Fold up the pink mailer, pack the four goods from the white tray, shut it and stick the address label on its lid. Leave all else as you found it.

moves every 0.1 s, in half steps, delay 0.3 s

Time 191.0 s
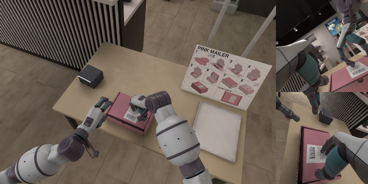C556 R508722363505600493441508581062t521516653i529598655m506600655e566682245 L462703363531566569473575440062t521483653i530401654m505400654e332727278

R489482473
R484486456
R481510456
R487522472
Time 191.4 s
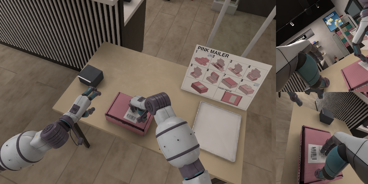C556 R508721362505600493441509581062t521516653i529599655m506599655e567681244 L452699369530571564471571436068t521486653i530398654m505398654e325721282

R492526490
R498520499
R501500498
R504482498
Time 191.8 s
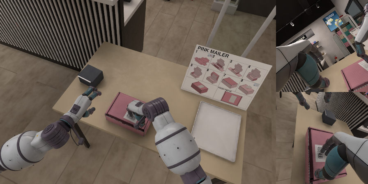C556 R505721355505600493441508581063t521516653i529600655m506599655e568683239 L452699368529570565471571436068t521486653i530398654m505398654e325721282

R511460502m500501500
R516446506
R512462503
R506486502
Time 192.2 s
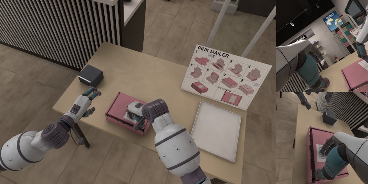C556 R505720355505600493441508581063t521516653i529599655m506599655e569682239 L452699368529571564471571436068t521486653i530398654m505398654e325721282

R502500501
hold
hold
hold
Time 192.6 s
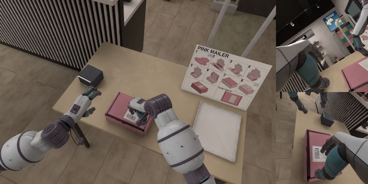C556 R507714355505600493441509581063t521516653i529599655m506599654e570680240 L452699368529571565471571436068t521486653i530398654m505398654e325721282

hold
R498500499 L499500497
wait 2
L498502499
hold
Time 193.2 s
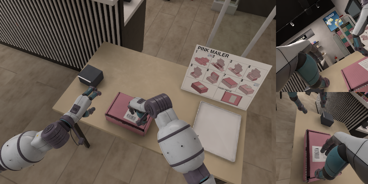C556 R507714356505600493441509581063t521516653i529599655m506599654e570679240 L452699368529571565471571436068t521486653i530398654m505398654e325721282

hold
R531464475505504503500
R564432451508508506500
R594422435508510506500
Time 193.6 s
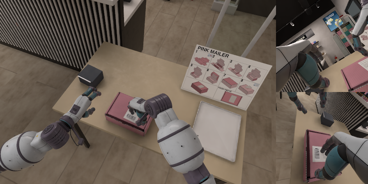C556 R507714356505600493441509581063t521516653i529599655m506599654e570679240 L452699368529571564471571436068t521486653i530398654m505398654e325721282

R602444433507508504500e553458403
R610458436505508503500
R605464443503508502500
R569480462
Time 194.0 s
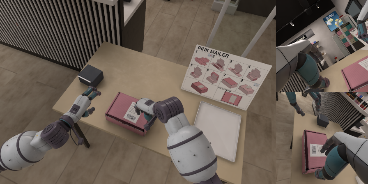C556 R517703348502600497445504583063t521516653i529599655m506600654e577675229 L452699368530570564471571436068t521486653i530398654m505398654e325721282

hold
hold
hold
hold
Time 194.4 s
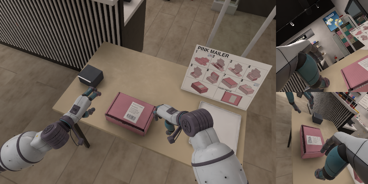C556 R537696337500600501449500586063t521516653i529599655m506599654e585668211 L452699368530571564471571436068t521486653i530398654m505398654e325721282

R501500498
hold
R502500497
hold
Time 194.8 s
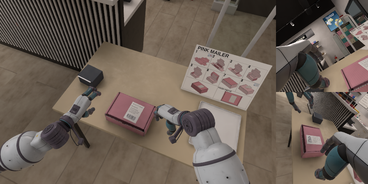C556 R537696337501600500449500586063t521516653i529599655m506600654e585668212 L452699368529571564471571436068t521486653i530398654m505398654e325721282

hold
hold
hold
hold
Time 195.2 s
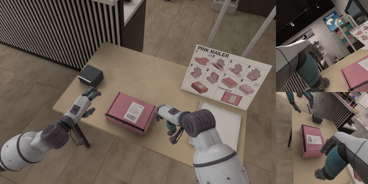C556 R537696337501600500449500586063t521516653i529599655m506600654e585668211 L452699368529571565471571436068t521487653i530398654m505398654e325721282

hold
hold
hold
hold
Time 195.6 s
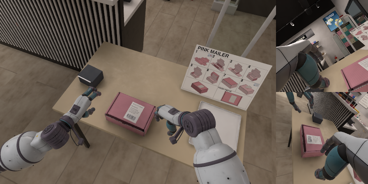C556 R537696337501600500449500586063t521516653i529599655m506600654e585668211 L452699368529571565471571436068t521486653i530398654m505398654e325721282

hold
hold
hold
hold
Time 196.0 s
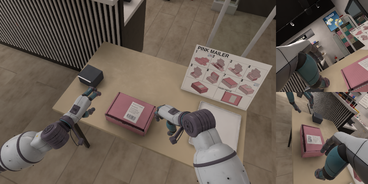C556 R537696337501600500449500586063t521516653i529599655m506600654e585668211 L452699368529571565471571436068t521487653i530398654m505398654e325721282

done
